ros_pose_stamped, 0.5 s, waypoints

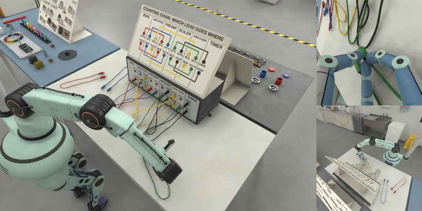R 269 -437 25, 35 76 -54, -24 -49 -84, 8, tips 0 -20 146, 8 -2 142, -8 -2 142. Base. Camera -142 -852 925, 52 46 -72, 66 -75 0
pose: {position: {x: 0.2687, y: -0.4370, z: 0.0249}, orientation: {x: -0.857, y: 0.192, z: -0.100, w: 0.467}}
gripper: {position: 0.0081}
thumb: {thumb_x: 0.0000, thumb_y: -0.0196, thumb_z: 0.1462}
index: {index_x: 0.0079, index_y: -0.0020, index_z: 0.1415}
middle: {middle_x: -0.0083, middle_y: -0.0017, middle_z: 0.1416}
base: {forward: 0.0000, left: 0.0000, turn_left: 0.000}

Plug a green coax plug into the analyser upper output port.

pose: {position: {x: 0.2694, y: -0.4573, z: 0.0650}, orientation: {x: -0.853, y: 0.217, z: -0.116, w: 0.460}}
gripper: {position: 0.0088}
thumb: {thumb_x: 0.0000, thumb_y: -0.0197, thumb_z: 0.1463}
index: {index_x: -0.0081, index_y: -0.0031, index_z: 0.1325}
middle: {middle_x: 0.0084, middle_y: -0.0045, middle_z: 0.1313}
base: {forward: 0.0000, left: 0.0001, turn_left: 0.000}
